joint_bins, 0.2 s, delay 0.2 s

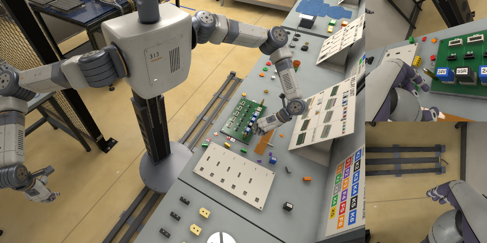R joints 107 134 -129 102 71 -75 -4, 62 -582 102, -66 24 -71, 67 -24 -71, 96, tips 15 -12 123, 21 106 124, 4 106 125, -13 107 122, -28 104 102. L joints 64 59 -95 80 119 -73 -116, 431 335 82, -1 0 -100, 57 82 0, 17, tips 16 -24 124, 15 -69 126, 6 -43 74, -10 -40 66, -22 -39 60. Torso joints 820. Base. Camera 672 -330 910, -51 37 -78, 61 79 -2

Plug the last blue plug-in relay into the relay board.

128 128 128 128 128 128 128 255 128 128 128 128 128 128 128 128 128 128 128 128 128 128 128 124 125 135 123 133 155 165 46 128 128 128 128 128 128 128 128 128 128 128 128 128 128 128 128 128 128 128
